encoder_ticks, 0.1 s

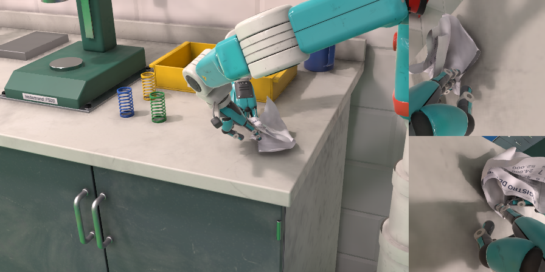R joints 61 8 -76 42 90 -73 -96, 357 -23 848, 9 -13 -99, -52 84 -16, 0, tips 21 55 58, 18 96 62, 3 27 42, -7 24 39, -14 25 36. L joints 75 35 -103 74 111 -53 -115, 356 102 868, 36 -3 -93, 67 70 24, 33, tips 21 -55 59, 18 -94 64, 2 -100 69, -6 -25 39, -16 -24 36. Torso joints 428. Camera 6 912 1324, 39 -80 -45, -91 -42 -4
2745,2134,1189,2524,3077,1216,956,0,21,55,58,18,96,62,3,27,42,-7,24,39,-14,25,36,2899,2451,875,2895,3311,1440,744,33,21,-55,59,18,-94,64,2,-100,69,-6,-25,39,-16,-24,36,428

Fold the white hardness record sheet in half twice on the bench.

2742,2130,1178,2523,3061,1228,964,0,20,54,57,18,80,76,3,27,42,-6,24,39,-14,24,36,2882,2443,877,2878,3310,1447,731,33,21,-55,59,18,-94,64,3,-102,68,-6,-25,39,-16,-24,37,428
